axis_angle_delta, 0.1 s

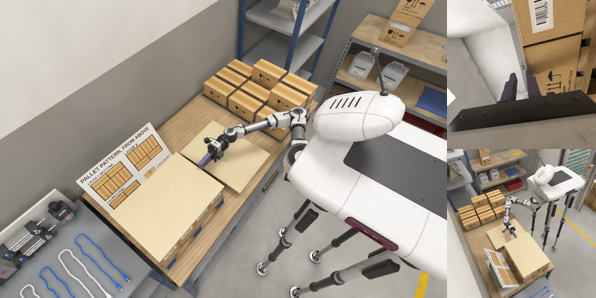R 615 185 1075, 1 100 0, 0 0 -100, 20. Base. Camera 173 598 2081, 34 -45 -83, -79 -61 0

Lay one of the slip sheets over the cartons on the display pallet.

position: -0.1 -2.2 0.4; rotation: -0.98 -0.19 0.05 0.6
base: 0.0 0.0 0.0
